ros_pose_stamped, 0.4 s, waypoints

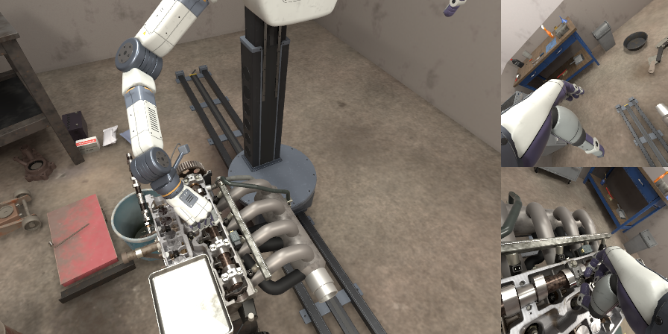R 436 -480 736, 0 -1 -100, 80 61 -1, 3, tips 15 34 106, 18 60 107, 7 44 64, -10 43 58, -22 42 52. L 625 -13 1258, 0 0 -100, -100 0 0, 96, tips 15 12 123, 21 -106 124, 4 -106 125, -13 -107 122, -28 -104 102. Base. Camera 920 -563 1474, -61 29 -74, 44 90 -1
right_pose: {position: {x: 0.4357, y: -0.4800, z: 0.7363}, orientation: {x: -0.444, y: -0.896, z: 0.003, w: 0.000}}
right_gripper: {position: 0.0029}
right_thumb: {thumb_x: 0.0149, thumb_y: 0.0343, thumb_z: 0.1055}
right_index: {index_x: 0.0184, index_y: 0.0605, index_z: 0.1073}
right_middle: {middle_x: 0.0065, middle_y: 0.0441, middle_z: 0.0636}
right_ring: {ring_x: -0.0100, ring_y: 0.0427, ring_z: 0.0575}
right_little: {little_x: -0.0222, little_y: 0.0418, little_z: 0.0521}
left_pose: {position: {x: 0.6253, y: -0.0134, z: 1.2582}, orientation: {x: -0.707, y: 0.707, z: 0.000, w: 0.000}}
left_gripper: {position: 0.0960}
left_thumb: {thumb_x: 0.0150, thumb_y: 0.0120, thumb_z: 0.1231}
left_index: {index_x: 0.0211, index_y: -0.1056, index_z: 0.1242}
left_middle: {middle_x: 0.0040, middle_y: -0.1062, middle_z: 0.1253}
left_ring: {ring_x: -0.0126, ring_y: -0.1069, ring_z: 0.1215}
left_little: {little_x: -0.0282, little_y: -0.1044, little_z: 0.1022}
base: {forward: 0.0000, left: 0.0000, turn_left: 0.000}

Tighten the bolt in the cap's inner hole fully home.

right_pose: {position: {x: 0.4350, y: -0.4780, z: 0.7366}, orientation: {x: -0.407, y: -0.914, z: -0.003, w: 0.002}}
right_gripper: {position: 0.0019}
right_thumb: {thumb_x: 0.0159, thumb_y: 0.0344, thumb_z: 0.1060}
right_index: {index_x: 0.0189, index_y: 0.0585, index_z: 0.1068}
right_middle: {middle_x: 0.0065, middle_y: 0.0440, middle_z: 0.0651}
right_ring: {ring_x: -0.0100, ring_y: 0.0423, ring_z: 0.0585}
right_little: {little_x: -0.0215, little_y: 0.0413, little_z: 0.0532}
left_pose: {position: {x: 0.6249, y: -0.0129, z: 1.2583}, orientation: {x: -0.707, y: 0.707, z: 0.000, w: 0.000}}
base: {forward: -0.0001, left: 0.0000, turn_left: -0.001}
